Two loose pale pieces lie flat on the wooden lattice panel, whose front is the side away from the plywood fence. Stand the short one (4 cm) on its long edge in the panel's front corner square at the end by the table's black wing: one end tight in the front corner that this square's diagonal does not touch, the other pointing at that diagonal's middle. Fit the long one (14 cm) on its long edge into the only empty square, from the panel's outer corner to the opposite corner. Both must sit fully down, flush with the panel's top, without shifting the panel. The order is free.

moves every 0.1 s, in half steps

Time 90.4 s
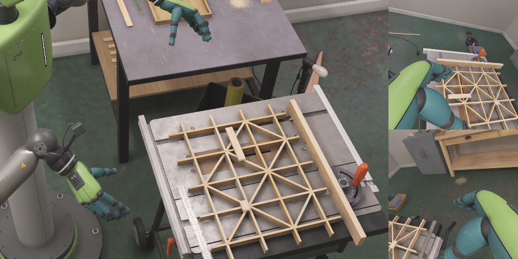C551 R485836469573563526529507405096t515488623i521606624m504606625r487607622l472604602e382858452 L529821594523563426408488462096t515512623i521394624m504394625r487393622l472396602e487837691

hold
Lm500502500
Li498500500m500519499r500511501l500502501
Li496500500m500544485r500542494l502524507
Li495500500m501554462r502563467l506554496
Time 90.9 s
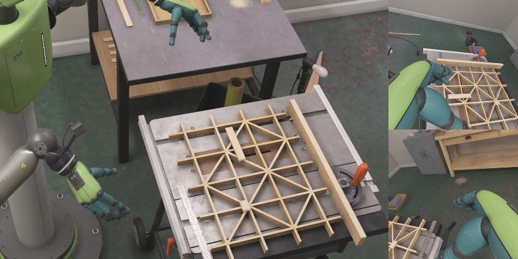C551 R485836469573563526529507404096t515488623i521606624m504606625r487607622l472604602e382858452 L529821594523563426408488462090t515512623i519395624m504418622r487412622l472404606e487837691

Lm502539457r503549448l507560467
Li498500500m502516471l505536455
Lm501503489l501509467
Lm500501494r500500496l500499486
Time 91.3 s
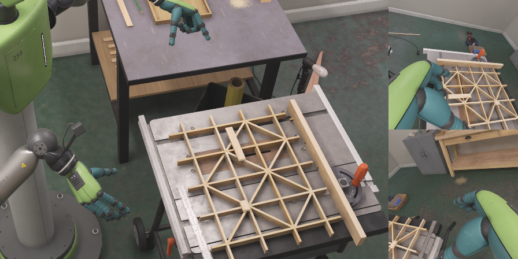C551 R485836469573563526529507404096t515488623i521606624m504606625r487607622l472604602e382858452 L529821594523563426408488462071t515512623i515395624m506456579r490461571l479462565e487837691

Lm500500495r500500498l500499496
Lr500499496l500499497
Ri501500500r500489501l500498501 Lr500500498
Ri502500500m501500500r500458494l502476507 Lr500500498
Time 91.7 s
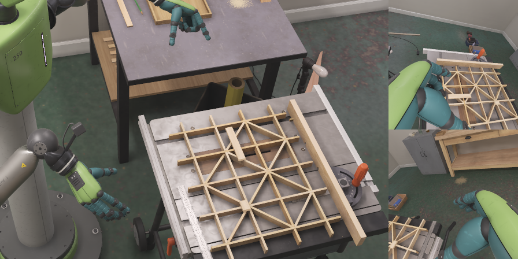C551 R485836469573563526529507404096t515488623i521606624m504606625r487604622l472604603e382858452 L529821594523563426408488462072t515512623i515394624m506456574r490460567l478461560e487837691

Rm502500500r502437467l506446496 Lr500499499
Rm502500500r503452448l507440467 Lr500499499
Ri501500500l505464455
Rl501491467
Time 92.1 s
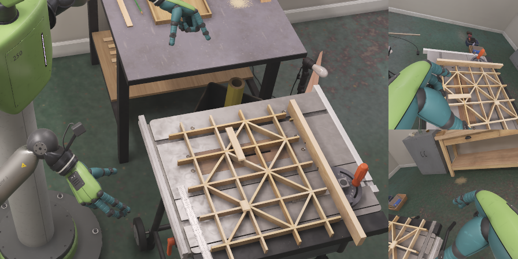C551 R485836469573563526529507404096t515488623i523605624m506606625r490540574l479537575e382858452 L529821594523563426408488462072t515512623i515394624m506456574r490460566l478461560e487837691

Rl500501486
Ri500498501r500500495l500501495
R502502508496496500500t500506501i500491501m500494500l500501497 L504508498t500494502i500505502
R509506520487488498500t500511501i500486501m500488500 L511522494503502501500t500489502i500511502
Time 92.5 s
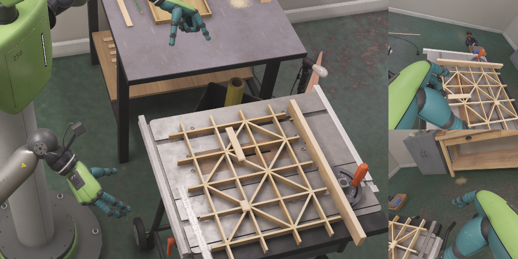C551 R485836469573564526530505405096t515489624i524601626m506605625r490540567l479539560e382858452 L529822594523563426408489462070t515511623i515396624m506456574r490460566l478461560e487837691

R513510534482482496500t500511501i500488500m500488500 L518534491504502500500t500489501i500511501
R515512542479478495500t500512500i500490500m500488500 L523540488506502499500t500490499i500512496
R517512545477474494500t500512500i500489500m500488500 L525544487507502501500t500492495i500510491
R520514546475474495500t500512500i500489500m500488500 L529548487507502501500t499490490i500512484
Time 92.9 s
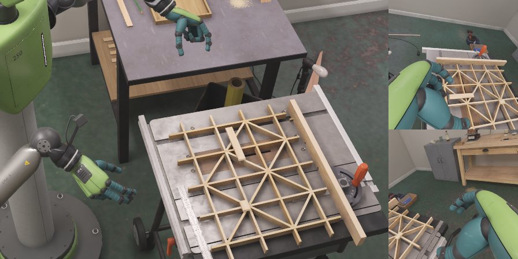C551 R489838478570566528545489411066t515505624i524585626m506588625r490540566l478539560e382860453 L534831591522566428408490463046t515496623i515414621m506456574r490460566l478461560e488840689

R518514547474474494500t500512500i500489500m500488500 L531552486507502501500t501488484i501511487
R519514549474472494500t500511500i500488500m500488500 L532554483507502501500t501490487i501510492
R518514547475474495500t500510500i500487500m500488500 L530552484506502499500t501489492i500503497
R518512547475474495500t500509500i500494500m500488500 L530552484506502499500t500497497i500503499
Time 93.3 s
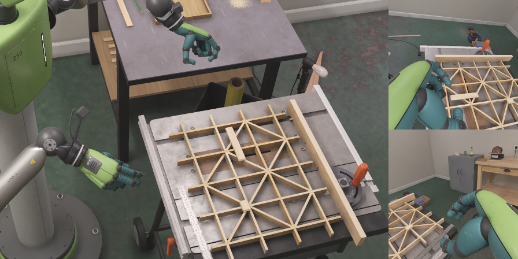C551 R493842488567569528561471426036t515519624i524569626m506572625r490540566l478539560e384862454 L541842588520570432407491464025t516482607i516426608m506456574r490460566l478461560e488846686

R518512547474474494500t500510500i500494500m500495500 L533552485507502501500t500496499i500503500
R517514545475474495500t500499500i500498500e509498500 L533552485507502501500t500499499i501503499r500500499
R518514547475474495500t501509498i499492498m500494498r500501499l501500499e511496499 L533554485506502499500t501491498i502509497m500500497r500500497l501500498
R518514547474474494500t500503500i500499500m500497500r500501500l501500500 L531552486506502499500t500499500i500500501m500500501r499500500l501500500
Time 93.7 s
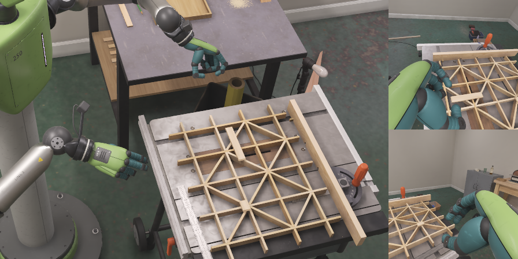C551 R497845499564572527572455447023t515526624i523563625m506565625r490540566l479539559e386862454 L548854584518574435406493466018t517477606i518431606m506456573r490460565l479461559e489851682

R518514547475474495500t500508498i500497499m500497499 L530550484507502501500t500496499i500504499m500500499r500500499l500500499
R518514547475472495500t501517495i499493498m500493497r500500497l500500498 L532552483507502501500t500503501i499496501m500500502r500500501l500500501e507516480
R518514547475472495500t500501500i500500499m500499500r500499500l500499500 L533552485506502499500m500500501r500500501
R517512548475474495500t499494502i501505501m500503501l500500501 L531552486506502499500
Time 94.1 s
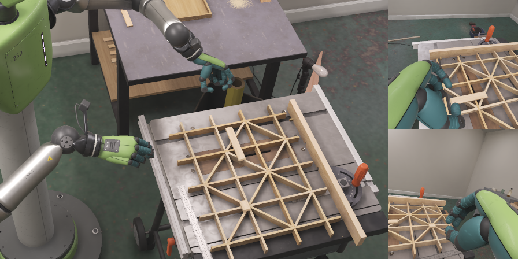C551 R501848509562575525579444473003t516540621i523558624m506559623r490540564l479539558e391862455 L555866581517577439406495467018t517476606i517430607m506457574r490460566l479461559e490855678

R517512548475474495500t499490503m500505502r500500502 L530554484507502501500i500499501
R518514547475474495500 L530554484509502500500
R519514549474474494500 L528554485509502500500
R518514547474474494500 L529554487507502501500
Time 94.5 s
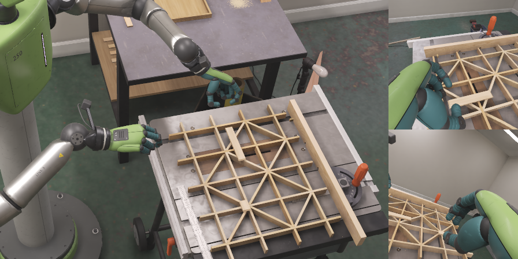C551 R505851520560577521579438501019t515530624i524564625m506564625r490540566l479539560e398861456 L561878577516581443405496469019t517477606i517429608m506457574r490460566l479461560e492860672

R517514548475472495500 L529554487507502501500
R517514548475472495500 L526554486509502500500e507512476
R518512547475474495500 L523552488508502498500
R518514547475474495500 L520546491508502498500
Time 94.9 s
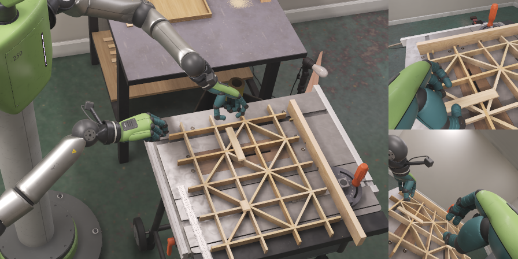C551 R509854530559579518573439529019t515530624i524564625m506564625r490540566l479539560e406857456 L567890574514584448404498471019t517477606i517429608m506457574r490460566l479461560e493863666

R516514546477474494500e539470502 L516542492509502500500
R515512540478478496500 L512540493507502501500
R513508534480482497500 L507534496507502501500
R511508528486484499500 L504530498507502501500
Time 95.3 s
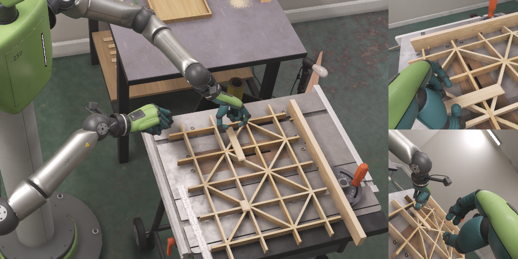C551 R512857539559580514565443551019t515530624i524564625m506564625r490540566l479539560e414851457 L570899573513587453404499472019t517477606i517429608m506457574r490460566l479461560e493865662

R505506518492488498500 L502520499504502500500
R502502508
L500500500
hold
hold
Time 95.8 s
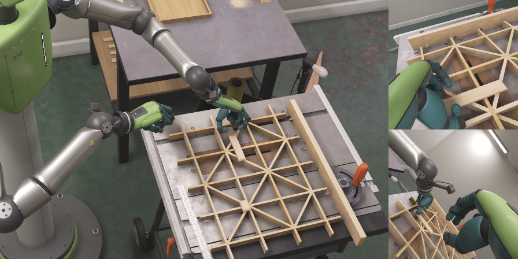C551 R513858542559580514561445556019t515530624i524564625m506564625r490540566l479539560e416849458 L570902573513588454404500473019t517477606i517429608m506457574r490460566l479461560e493866661

L499504498
L499514494
L499520494
L500520496
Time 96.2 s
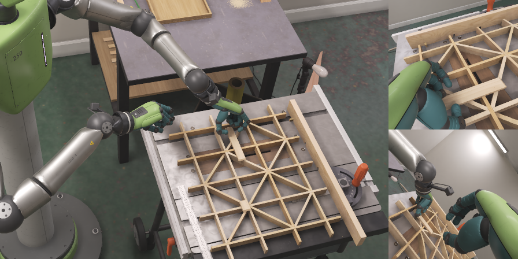C551 R513858542559580514561445556019t515530624i524564625m506564625r490540566l479539560e416849458 L570904572513588454404500473019t517477606i517429608m506457574r490460566l479461560e493867660

L501518497
L499516498
L499510498
L500504500
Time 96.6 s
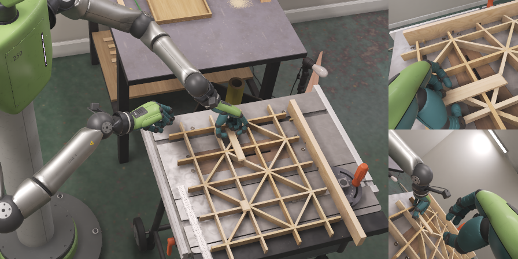C551 R513858542559580514561445556019t515530624i524564625m506564625r490540566l479539560e416849458 L570907571513588454404500473019t517477606i517429608m506457574r490460566l479461560e492869659

hold
hold
Li500501500
Lt501495500i501505500
hold
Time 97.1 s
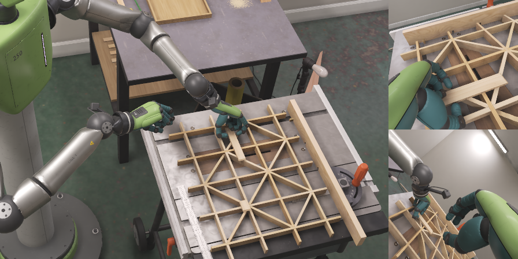C551 R513858542559580514561445556019t515530624i524564625m506564625r490540566l479539560e416849458 L570907571513588454404500473015t517475606i518432608m506457574r490460566l479461560e492869659

Li500505500
Lt500498500i500505500
Li500505500
Lt500498500i500503500
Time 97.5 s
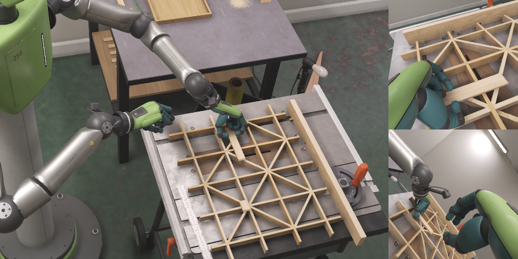C551 R513858542559580514561445556019t515530624i524564625m506564625r490540566l479539560e416849458 L570907571513588454404500473011t517472607i518437608m506457574r490460566l479461560e492869659

Lt500500499i501502499m500500499
Lt500497498i501503498m500500497r500500497l500500498
L497494499l501500497
L495484498t500495499i500505498m500500497r500500497
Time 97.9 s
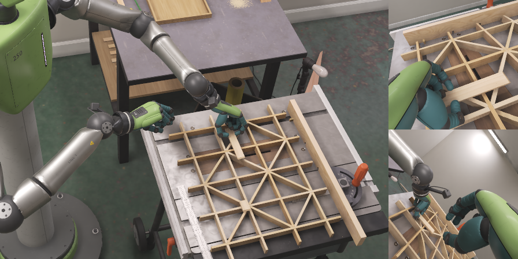C551 R513858542559580514561445556019t515530624i524564625m506564625r490540566l479539560e416849458 L570906571513588454404500473010t518471606i518437608m506457572r490460563l479461557e492868660

L492476498498498505500t500497499m500500497r500500497l501499497e507488505
L487474498494496510500t500499499i501504499m500500497r500500497
L479470495489494517500m500500497r500499498l500500498
L469466494485492524500l500500499
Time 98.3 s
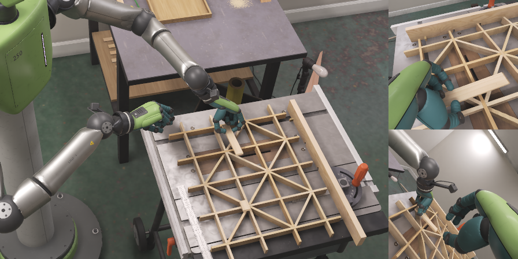C551 R513858542559580514561445556019t515530624i524564625m506564625r490540566l479539560e416849458 L566900570506586449405489470010t518471607i518437609m506456568r490460560l479460555e493866661

L459462490485490526500i500504498
L448462487483490527500
L440460485482490530500
L434460483482490530500t500497498i501505498r500499499
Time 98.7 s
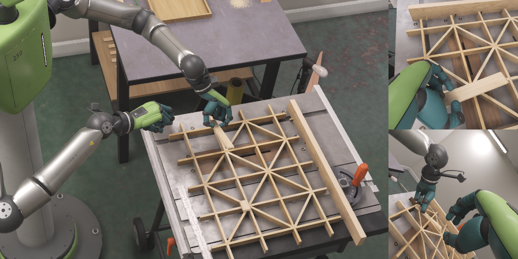C551 R513858542559580514561445556019t515530624i524564625m506564625r490540566l479539560e416849458 L553891567493578438413465466010t518471607i518437608m506457567r490459560l479460554e493866662

L429458481482490530500m500499499l500499499
L424458482482490530500t500496498m500499498r500499498l500499498e497500504
L422458481482490530500i501506497m500499498r500499498
L419458480482490530500m500500497r500499498l500499498
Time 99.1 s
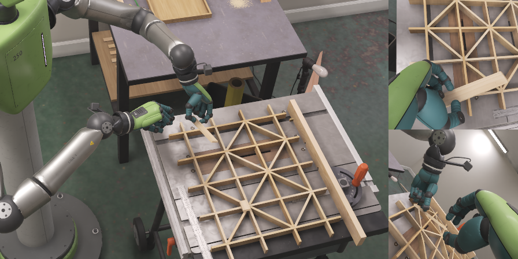C551 R513858542559580514561445556019t515530624i524564625m506564625r490540566l479539560e416849458 L536881563483567427426443465010t518471607i518437608m506455565r490458558l478459552e492867662

L421460479482490530500m500500498r500499498
L422460481482492530500
R506494508 L427462482483492527500
R518486520 L437466484484492525500
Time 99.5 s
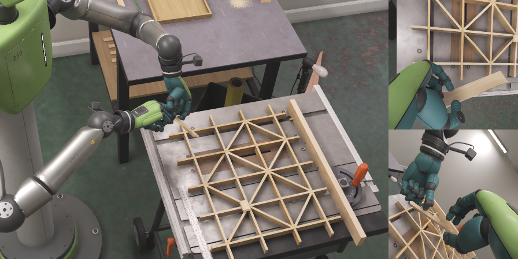C551 R514857543559580514561445556019t515530624i524564625m506564625r490540566l479539560e417849458 L519872559476552418442425469010t518471607i518437608m506455563r490457556l478458551e491870661

R521490527 L452474487486494521500
R515506528499500503500 L463478490489494517500
R509514520 L477486494493496513500t499497498
L489494497t499499498i501504498m500500501r499500501l501501501
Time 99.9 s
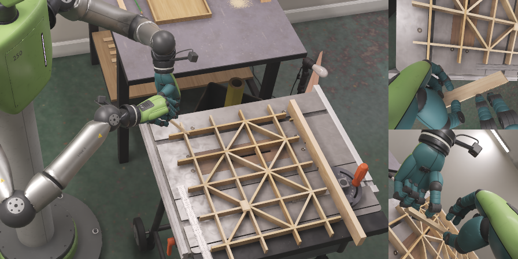C551 R517858548558580514562446556019t515530624i524564625m506564625r490540566l479539560e423850462 L512867557474543414452417472010t518471607i518437608m506455563r490457556l478458551e489872659

Lm500500502r500501502l501501502
L500500500m500501503r500501503
Ll500501502
R500502500501500497500
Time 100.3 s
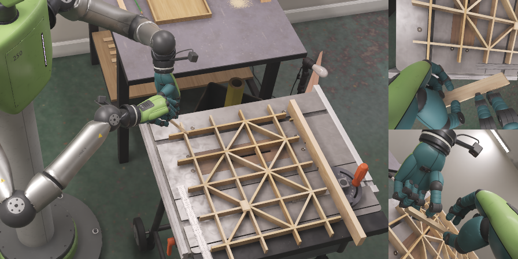C551 R517858548558580514562445556019t515530624i524564625m506564625r490540566l479539560e423851462 L512867557474543414452416473010t518472606i518437608m506456566r490458559l478460554e489872659

R501506502503498494500
R499508503503496494500 Lm500500501r500500501
R500508500503496494500
R500508500504496491500
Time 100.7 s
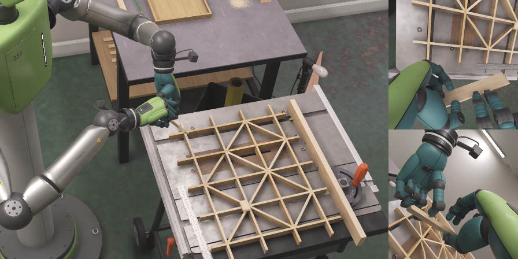C551 R517859548562577518557441556019t515530624i524564625m506564625r490540566l479539560e421853462 L512867557474543414452416473010t518472606i518437608m506456567r490458560l478460554e489872659

R500508500504496491500
R501510502503496494500
R502512504502496495500
R502514508
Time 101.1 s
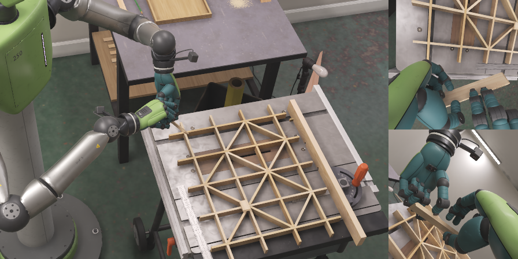C551 R518861549565573521553437557019t515530624i524564625m506564625r490540566l479539560e418857463 L512867557474543414452416473010t518472606i518437608m506456567r490458560l478460554e489872659

R503514510
R502510508
hold
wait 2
Rt500505500i500496500m500496500
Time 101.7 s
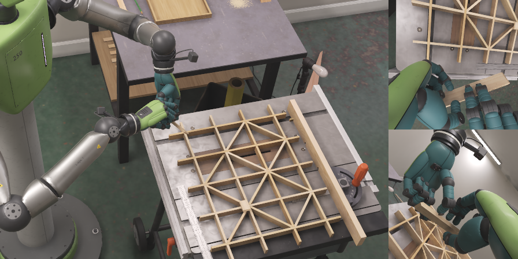C551 R518863550565573521553437557019t515530624i524564625m506564625r490540566l479539560e419859464 L512867557474543414452416473010t518472606i518437608m506456567r490458560l478460554e489872659

hold
Rt500505500i500495500m500495500
Rt500504500i500495500m500495500
Rt500504500i500495500m500495500
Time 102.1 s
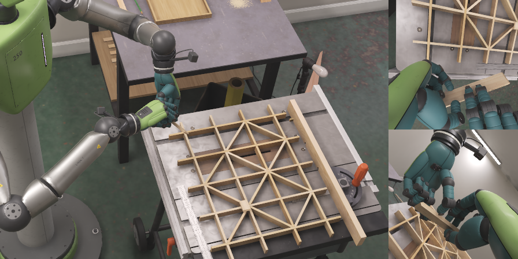C551 R518863550565573521553437557007t515535624i524558625m506558625r490540566l479539560e419859464 L512867557474543414452416473010t518472606i518437608m506456567r490458560l478460554e489872659

Rt500504500i500495500m500495500
Rt500499500i500495500m500499500
Rt501505498i499498499m500498499r500500499l500500499
Rt501513495i498496497m500496497r500500497l500500497
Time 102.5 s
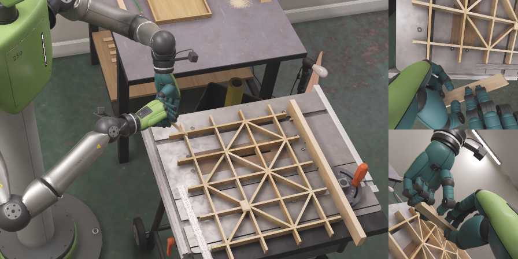C551 R518863550565573521553437557004t515535625i524555626m506555625r490540566l479539560e419859464 L512867557474543414452416473010t518472606i518437608m506456567r490458560l478460554e489872659

Rt502519493i498494497m500493496
Ri498493497r500500497l501500497
Rt501516494r500500497
Ri498492497r500500497l501501498
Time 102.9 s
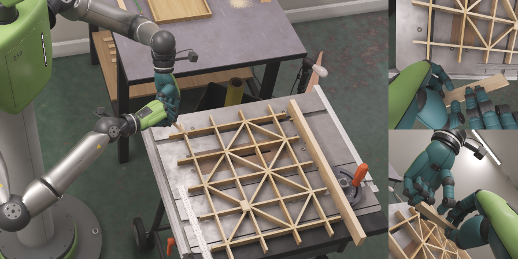C551 R518863550565573521553437557002t515538624i523555625m507555625r491540562l479539556e419859464 L512867557474543414452416473010t518472606i518437608m506456567r490458560l478460554e489872659

Rr500500497l500500498
Lt500499500m500500501
Rr500500497l500500498 Li500502499
Lt500500499i500499500m500500499
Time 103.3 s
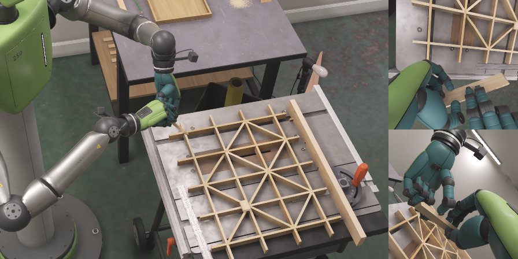C551 R518863550565573521553437557002t515538624i523555625m507555625r491540559l479540554e419859464 L512867557474543414452416473010t518472607i518437608m506456568r490458560l478460554e489872659

Lt500501499m500500499
Ri499493497r499501499l500501498 Lt500502500i500498500
Lt500503501i500497500
Lt499504500i499494500m500500501r500500501l500500501
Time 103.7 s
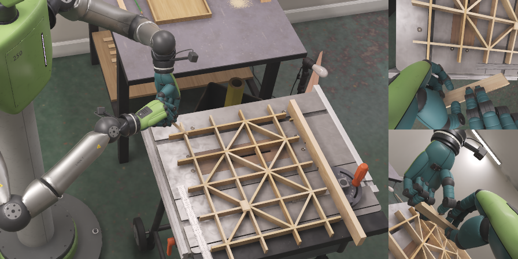C551 R518863550565573521553437557002t515538624i524555625m507555625r490541557l479541551e419859464 L512867557474543414452416473013t518474606i518435608m506456567r490458560l478460554e489872659

Rm499492496r500501499l500501499 Lt499504500i499494500m500500504r500501503l500500502
Lm500500505r500502503l500500503
Lt500501500m500500505r500501503l500500502
Rr500502499 Li500500499r500500502l500500502
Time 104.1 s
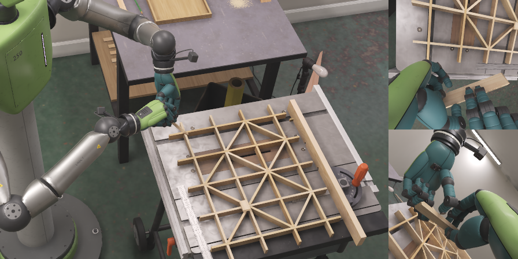C551 R518863550565573521553437557002t515538624i524555625m507555625r490541556l478542551e419859464 L512867557474543414452416473020t517477606i517429608m506457572r490460564l478460557e489872659

R503504501500498500500 L502494508r500500502
R509508500498498501500 L504484525m500500501
R514512501494496506500 L507474544
R519516506489494513500 L513464559l501501501
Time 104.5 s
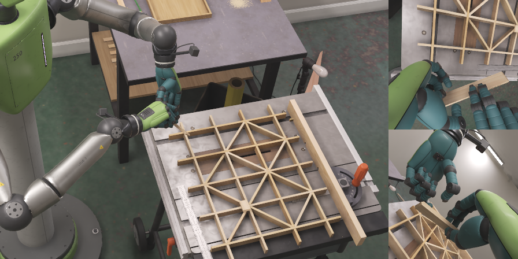C551 R520865550563575520553439559002t515538624i524555625m507555625r490543556l478542550e421856464 L513864562474543414452416472019t517477606i517429607m506457574r490460566l478460558e489870663

R530524513484490517500 L515458567
R543532520480486522500 L514456569
R554540525478486523500 L513462563
R562546530477486524500 L510470553
